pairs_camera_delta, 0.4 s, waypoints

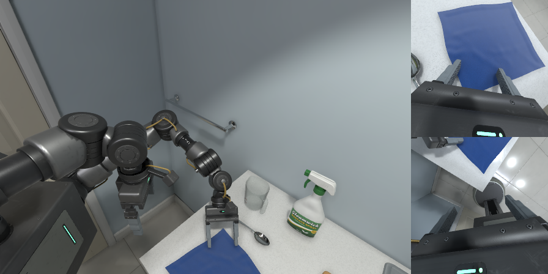R -157 186 510, -2 83 56, -1 56 -83, 110. L 59 362 677, 4 99 -14, -100 3 -7, 81. Camera 1618, 2 -83 -56

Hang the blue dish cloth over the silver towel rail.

R: position x=+0 y=+0 z=+0 | L: position x=+0 y=+9 z=+7
